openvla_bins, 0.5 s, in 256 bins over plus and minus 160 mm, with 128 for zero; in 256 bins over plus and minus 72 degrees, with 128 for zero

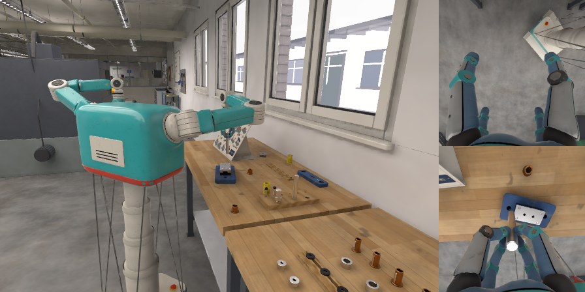R 46 -58 1421, 0 97 26, -53 22 -82, 10, tips 0 -11 122, 11 0 122, 0 13 122, -13 0 122. L -595 -156 1523, -1 97 26, 88 13 -46, 126, tips 0 73 123, 73 0 123, 0 -73 123, -73 0 123. Base. Camera 529, 1 -97 -26

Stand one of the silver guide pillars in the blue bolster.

120 177 149 128 148 134 1 128 128 128 128 128 128 128 128 128 128 128 128 128 128 128 128 128 128 255 128 128 128 128 128 128 128 128 128 128 128 128 128 128 128
